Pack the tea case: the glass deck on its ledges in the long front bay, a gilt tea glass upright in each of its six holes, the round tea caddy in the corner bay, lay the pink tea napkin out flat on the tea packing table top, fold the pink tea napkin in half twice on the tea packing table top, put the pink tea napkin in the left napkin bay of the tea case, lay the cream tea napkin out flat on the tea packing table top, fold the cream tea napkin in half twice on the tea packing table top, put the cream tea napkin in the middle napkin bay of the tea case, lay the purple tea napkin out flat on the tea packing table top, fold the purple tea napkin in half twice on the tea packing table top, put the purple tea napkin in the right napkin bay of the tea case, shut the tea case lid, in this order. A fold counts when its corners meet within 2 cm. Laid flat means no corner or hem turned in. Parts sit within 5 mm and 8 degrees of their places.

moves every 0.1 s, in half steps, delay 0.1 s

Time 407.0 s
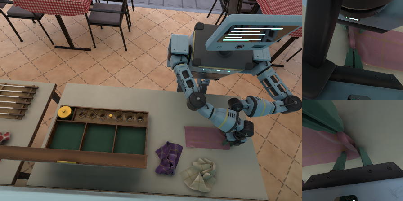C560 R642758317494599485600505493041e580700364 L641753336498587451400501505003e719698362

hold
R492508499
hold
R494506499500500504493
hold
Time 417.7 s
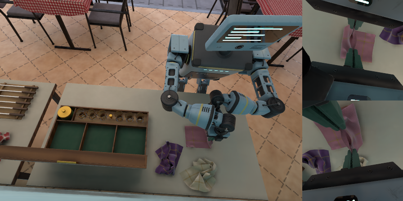C560 R602735318498599490600502494002e538693360 L601734337498589454400501505003e678689351

R456516500502500498500 L458518502
R456518500 L458518502
R458522500502500498500 L458520502502500502500e460504505
R460524499 L460522503
R462526501502500500500 L462524503
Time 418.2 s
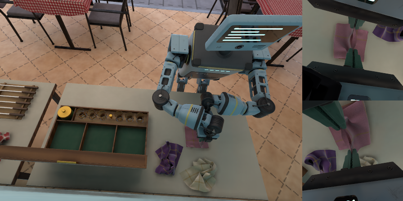C560 R590740318499600491600500494002e527696364 L589740337498589455400500505003e667691352

R462528501502500500500 L464528501
R464532499 L466530501
R466532497502500498500 L468532501502500500500
R468534499 L468534501
R468536501 L468536501
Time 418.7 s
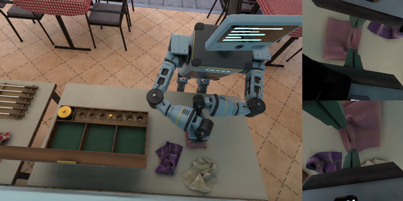C560 R581748318500600493600500494002e521700367 L581747337498590456400501505003e659695354

R474536500 L474534502
R482534500e487508509 L480530504
R490524501 L490522501
R494514501 L496516500
R496510502502500500500
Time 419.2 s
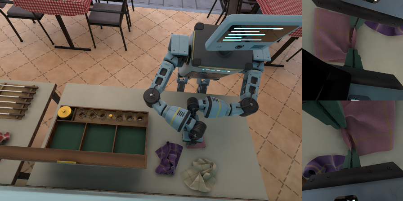C560 R576756318500600492600499494002e516703370 L576755338498590456400500505003e653700357

hold
hold
L500504500
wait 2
R500504502 L500500500
R500498502 L502494500
R504490504 L506484501
